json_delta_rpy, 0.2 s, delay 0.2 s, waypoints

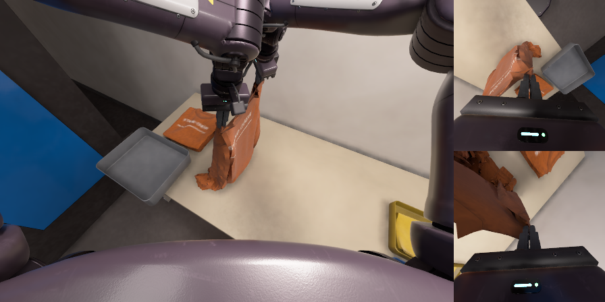R 690 -133 497, 40 -5 -92, 88 30 37, 2. L 466 2 498, 7 12 -99, -17 98 11, 2. Base. Head 0 55. Camera 128 -17 842, 57 1 -82, 0 -100 -1

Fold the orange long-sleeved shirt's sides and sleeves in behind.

{"right": {"position": {"x": 0.9, "y": -1.1, "z": 0.4}, "rotation": {"roll": 0.1, "pitch": -0.3, "yaw": 0.1}, "grip": 0.00}, "left": {"position": {"x": -0.8, "y": 0.1, "z": 0.8}, "rotation": {"roll": 0.3, "pitch": -0.2, "yaw": -0.1}, "grip": 0.01}, "base": {"forward": 0.0, "left": -0.2, "turn_left": 0.0}}
